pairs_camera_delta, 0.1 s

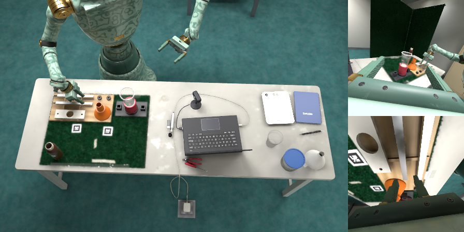R -542 -101 1950, 41 43 80, -11 -85 51, 40. L -35 -342 1865, -67 66 -33, -74 -61 28, 110. Base. Camera 1801, 0 -42 -91

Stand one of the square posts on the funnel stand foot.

R: position x=-29 y=+9 z=+2 rotation rx=+4.3 ry=+7.8 rz=+4.3 | L: position x=+0 y=+0 z=+0 | base forward=+0 left=+0 turn_left=+0.0
